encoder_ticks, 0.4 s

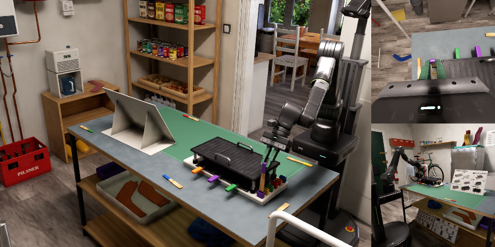R joints -14 44 73 -18 28 27, 764 74 182, 60 -1 -80, -1 -100 0, 15. Torso joints 445. Base. Camera 1826 693 875, -65 -65 -40, -71 70 1
1892,2546,2878,1841,2371,2360,15,445,0,0,2048

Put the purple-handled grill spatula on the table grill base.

1893,2549,2880,1838,2366,2362,0,445,0,0,2048
